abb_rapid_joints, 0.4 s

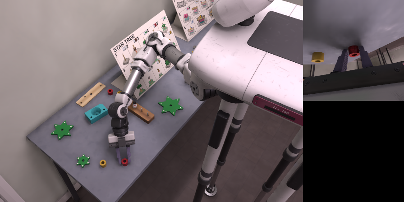R joints 31 84 -116 126 -82 43 131, 445 286 818, -41 46 -79, -74 -67 0, 30. Torso joints 685. Base. Camera -4 722 1948, 36 -53 -77, -83 -56 -1
MoveAbsJ [31.1,83.8,-116.2,126.0,-82.3,43.5,131.4], vmax, fine, tool0;
g_MoveTo 30.3;
Set_torso [685.0];
Set_base [0.0,0.0,0.0];

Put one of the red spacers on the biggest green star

MoveAbsJ [31.4,84.3,-115.2,126.7,-81.7,44.1,131.9], vmax, fine, tool0;
g_MoveTo 0.5;
Set_base [-0.1,-0.1,0.0];
